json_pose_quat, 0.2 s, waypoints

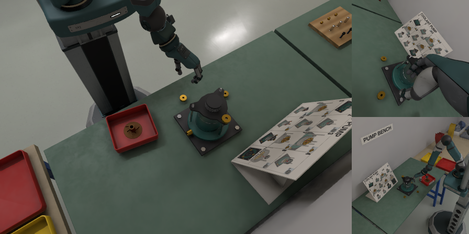R 426 242 185, 1 0 -100, 85 52 1, 42, tips 15 18 124, 23 75 125, 6 75 125. Base. Camera 841 -34 837, -39 22 -89, 48 88 0
{"arm": {"position": [0.426, 0.242, 0.185], "rotation": [0.003, 0.488, 0.873, 0.004], "gripper": 0.042, "thumb": [0.015, 0.018, 0.124], "index": [0.023, 0.075, 0.125], "middle": [0.006, 0.075, 0.125]}, "base": [0.000, 0.000, 0.000]}

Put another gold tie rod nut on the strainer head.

{"arm": {"position": [0.412, 0.241, 0.140], "rotation": [-0.003, 0.484, 0.875, 0.001], "middle": [0.006, 0.076, 0.125]}}
